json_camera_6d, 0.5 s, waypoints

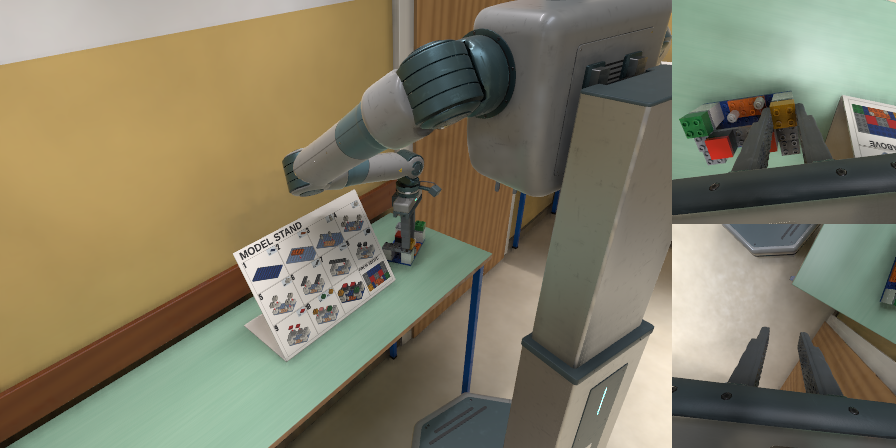R 520 -111 1346, 8 85 52, -89 -17 41, 39. L 223 53 1363, 9 85 52, -44 50 -75, 30. Base. Camera 853, -8 -85 -52
{"right": {"position": [0.520, -0.111, 1.346], "rotation": [-0.439, 0.498, -0.748, -0.895, -0.166, 0.415], "gripper": 0.039}, "left": {"position": [0.223, 0.053, 1.363], "rotation": [0.894, 0.163, -0.417, -0.440, 0.499, -0.747], "gripper": 0.030}, "base": [0.000, 0.000, 0.000]}

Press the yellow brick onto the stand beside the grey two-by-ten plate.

{"right": {"position": [0.519, -0.111, 1.346], "rotation": [-0.439, 0.499, -0.748, -0.895, -0.166, 0.415], "gripper": 0.039}, "left": {"position": [0.222, 0.056, 1.365], "rotation": [0.896, 0.161, -0.415, -0.436, 0.502, -0.747], "gripper": 0.000}, "base": [0.000, 0.000, 0.000]}
